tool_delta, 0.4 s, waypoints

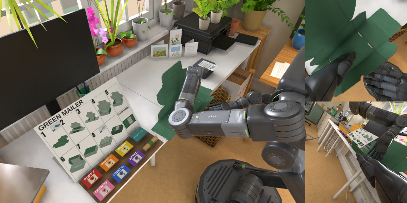R 359 898 776, -44 90 -7, -88 -44 -14, 29, tips 56 104 74, 27 143 97, 5 153 102, -17 142 101, -39 123 85. L 240 807 783, 51 74 -44, 56 -67 -48, 31, tips 55 -104 74, 27 -144 97, 5 -156 98, -18 -145 97, -40 -123 85. Base. Camera 1609, -1 69 72, 100 2 0

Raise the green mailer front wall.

R494509493503499502501t501500500i501500500m500500500r500503496l495502497 L498498511491500500485t500500499i500501500m499513514r500500500l500500500
